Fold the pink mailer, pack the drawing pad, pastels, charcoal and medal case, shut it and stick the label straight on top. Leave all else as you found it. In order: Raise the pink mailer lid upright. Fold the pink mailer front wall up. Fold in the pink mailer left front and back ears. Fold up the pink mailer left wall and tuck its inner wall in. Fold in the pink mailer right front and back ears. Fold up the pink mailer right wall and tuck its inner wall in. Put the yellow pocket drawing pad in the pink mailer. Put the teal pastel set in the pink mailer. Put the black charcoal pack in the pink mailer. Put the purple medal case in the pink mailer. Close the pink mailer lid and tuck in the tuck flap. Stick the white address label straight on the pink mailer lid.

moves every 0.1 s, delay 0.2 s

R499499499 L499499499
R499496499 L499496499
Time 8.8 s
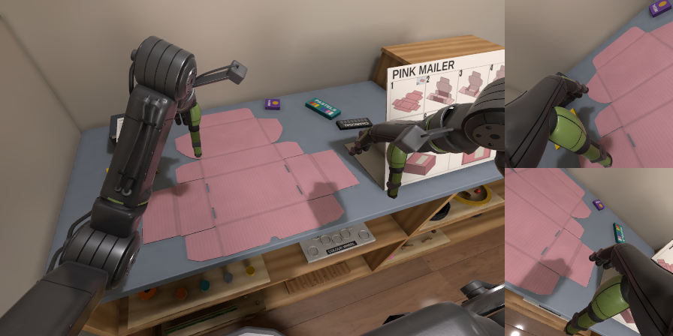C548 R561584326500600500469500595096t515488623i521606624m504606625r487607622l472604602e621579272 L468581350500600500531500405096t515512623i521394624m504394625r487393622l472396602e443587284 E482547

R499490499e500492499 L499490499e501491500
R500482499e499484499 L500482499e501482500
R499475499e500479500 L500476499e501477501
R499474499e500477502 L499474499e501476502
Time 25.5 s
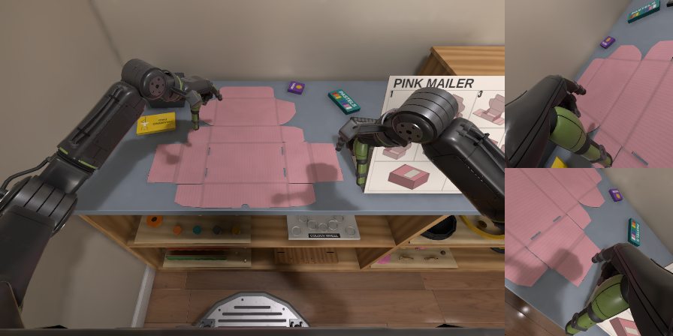C554 R558610335503599485483516597072t515488623i515605624m506543574r490540566l479539560e613587272 L468610379512598515448519417072t515512623i515395624m506456574r490460566l479461559e410587291 E500554

R495516544498496500500 L471521514505511498500
R496515544498496500500 L484511507503507499500
R497514539498497500500 L496501501
R499507522499498500500 L500498499
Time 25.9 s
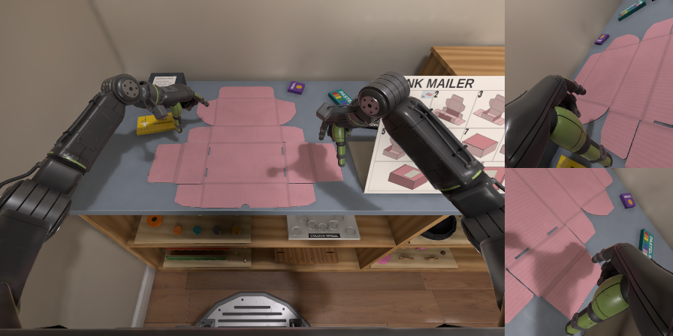C554 R553618354506598479477522595072t515488623i515605624m506543574r490540566l479539560e602588284 L454621386518597518434526429072t515512623i515395624m506456574r490460566l479461559e409587290 E500554

R501501506
hold
hold
hold
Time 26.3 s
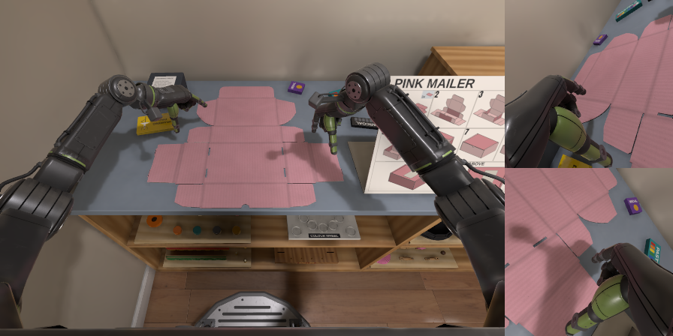C554 R552622364507597476473525593072t515488623i515605624m506543574r490540566l479539560e594587290 L453621386519596519433526431072t515512623i515395624m506456574r490460566l479461559e410587290 E500554

R501499500
hold
R501498499 L500498499
hold
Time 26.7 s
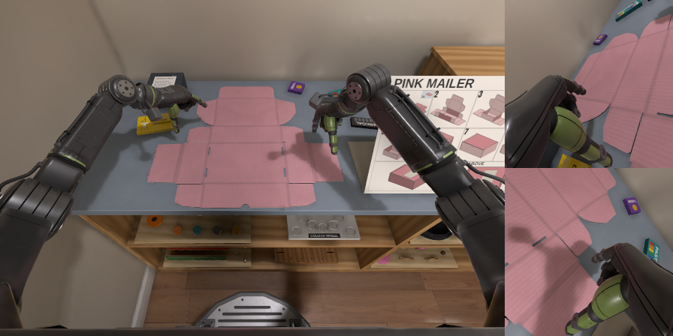C554 R552622364507597477474524593072t515488623i515605624m506543574r490540566l479539560e595587290 L453622386518596519433526431072t515512623i515395624m506456574r490460566l479461559e410587290 E500554

hold
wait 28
R499513504 L502513503
R497526509 L503526506
R497526506 L503526503
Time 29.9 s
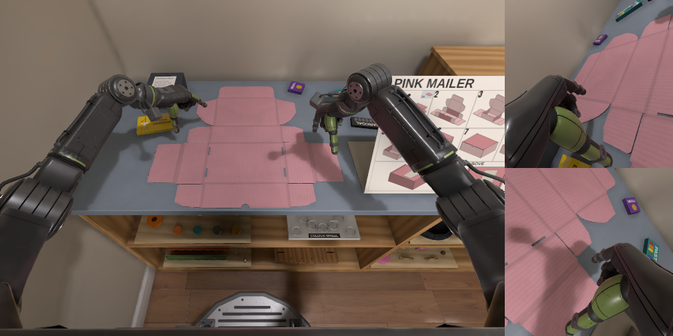C554 R553622364507597477474524593072t515488623i515605624m506543574r490540566l479539560e595587290 L453621386518596519433526431072t515512623i515395624m506456574r490460566l479461559e410587290 E500554

R499516500 L501516499
R501507493 L504507493
R501502489 L508502489
R502500485 L508500485
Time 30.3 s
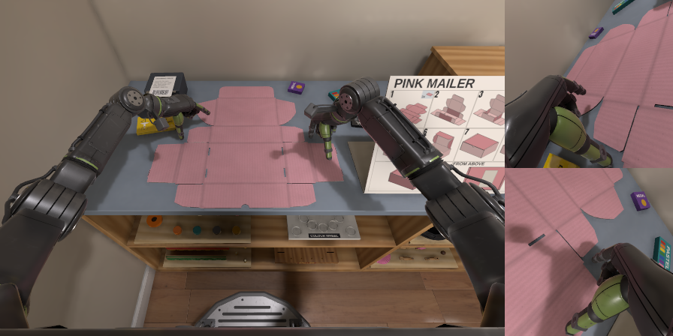C554 R552632367507597476474525593072t515488623i515605624m506543574r490540566l479539560e592590290 L454632388519597518433526431072t515512623i515395624m506456574r490460566l479461559e414590290 E500554

R504499480 L507500480
R506499472 L508499472
R507500465 L509499465
R508500462i501499500 L509499462e479506476
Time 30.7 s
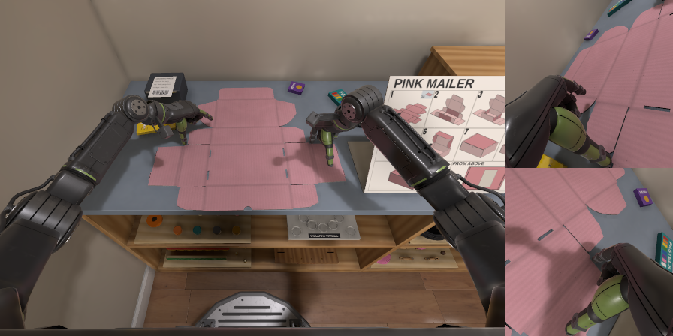C554 R553633361507597477474524593072t515488623i515606623m506543574r490540566l479539560e596592285 L457632382518596519433526431072t514512623i515395624m506456574r490460566l479461559e411593286 E500554

R509499461 L509500462t502501500
R509499461 L509500463
R508500464 L509501465
R506499471 L506500472
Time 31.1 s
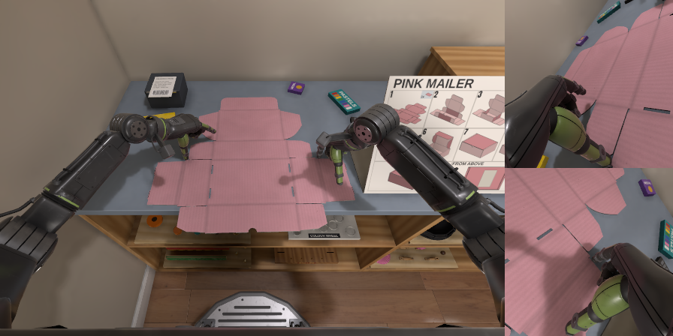C554 R556633345507597478474523594072t515488623i515606623m506543574r490540566l479539560e606594274 L461632367518596519433526431071t514512623i515395624m506456574r490460566l479461559e402596275 E500554

R504499480 L504500481t502500500
R502499490 L502500490t502500500
R501498498 L499499497t502500500
R502492503i500499500 L493493503
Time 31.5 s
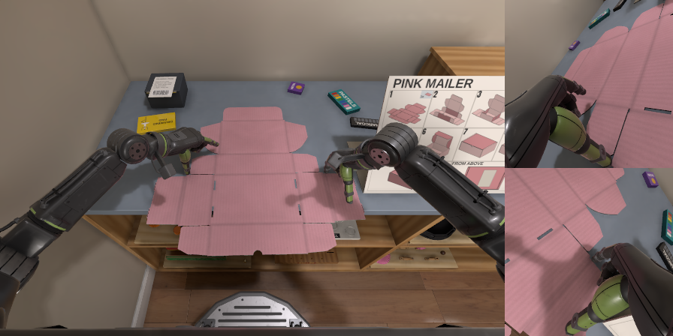C554 R559633333506597477474523594072t515488623i516606623m506543574r490540566l479539560e613593265 L464633355518596519433526431072t515512623i515395624m506456574r490460566l479461559e397598268 E500554

R503487505i500499501 L487487505
R502489504i500500501 L490488504
R501495501 L496494501t499500500
hold
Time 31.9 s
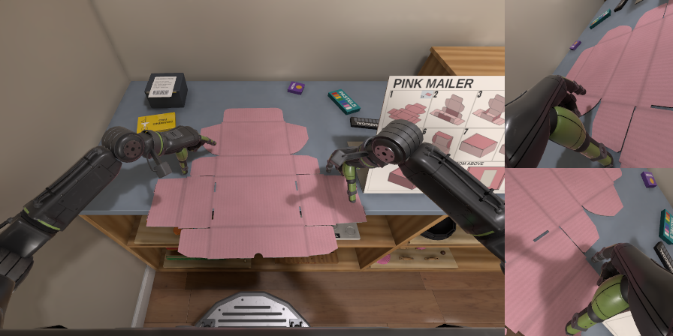C554 R560630333506597477474524593072t515488623i516605623m506543574r490540566l479539560e613591266 L461630355518597519433526431072t516512623i515395624m506456574r490460566l479461559e395596268 E500554

Ri500501500
Lt499500500
hold
hold
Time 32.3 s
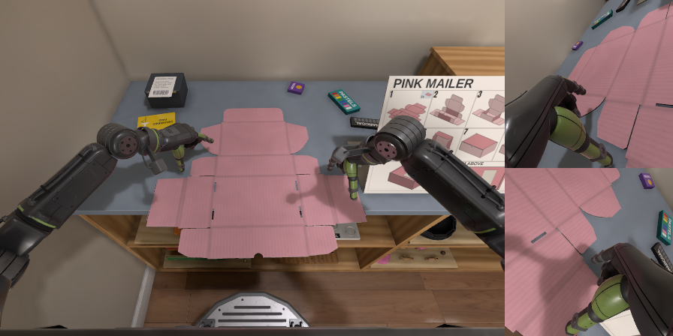C554 R560629334507597477474524593071t515488623i516604624m506543574r490540566l479539560e613591267 L460629356518597519433526431072t516512623i515395624m506456574r490460566l479461559e395596268 E500554

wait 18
R499499499501499501500 L499498501501500500500t500497501i500504502
R495496499504494503500e505496496 L492493508505501496500t500495501i500508502r500500499
R491493498507489504500 L485486516509503492500t500490503i500514504m500500498r500500498l500500499
R489492497509487505500 L481484519510504490500t500494501i500503500m500501500r500500499l500500501
